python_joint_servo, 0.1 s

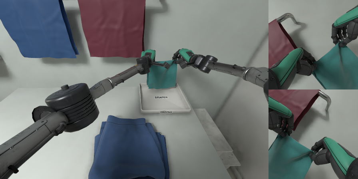R joints 100 18 -130 33 63 15 61, 832 -172 232, 63 27 -73, 69 25 68, 0, tips 17 43 123, 22 59 125, 4 57 125, -12 51 120, -28 54 109. L joints 83 -3 -73 32 -1 -25 75, 815 -32 230, 66 -14 -74, -73 9 -67, 0, tips 16 -44 122, 20 -58 126, 4 -53 125, -12 -49 121, -27 -51 109. Torso joints 265. Base. Head 6 31. Camera 135 9 533, 79 8 -61, 10 -100 -1
right.servo_j([1.737, 0.309, -2.276, 0.580, 1.102, 0.258, 1.069])
right.gripper.move(0.000)
right.move_thumb(0.017, 0.043, 0.123)
right.move_index(0.022, 0.059, 0.125)
right.move_middle(0.004, 0.057, 0.125)
right.move_ring(-0.012, 0.051, 0.120)
right.move_little(-0.028, 0.054, 0.109)
left.servo_j([1.442, -0.054, -1.280, 0.556, -0.025, -0.436, 1.307])
left.gripper.move(0.000)
left.move_thumb(0.016, -0.044, 0.122)
left.move_index(0.020, -0.058, 0.126)
left.move_middle(0.004, -0.053, 0.125)
left.move_ring(-0.012, -0.049, 0.121)
left.move_little(-0.027, -0.051, 0.109)
torso.move(0.265)
base.move(0.000, 0.000, 0.000)
head.move(0.100, 0.549)

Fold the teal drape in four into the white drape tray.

right.servo_j([1.736, 0.305, -2.282, 0.572, 1.100, 0.261, 1.079])
right.move_thumb(0.018, 0.065, 0.112)
right.move_index(0.020, 0.043, 0.119)
right.move_middle(0.005, 0.049, 0.121)
left.servo_j([1.443, -0.058, -1.280, 0.548, -0.025, -0.433, 1.307])
left.move_thumb(0.018, -0.065, 0.111)
left.move_index(0.020, -0.039, 0.119)
left.move_middle(0.005, -0.047, 0.121)
base.move(0.001, 0.000, 0.000)
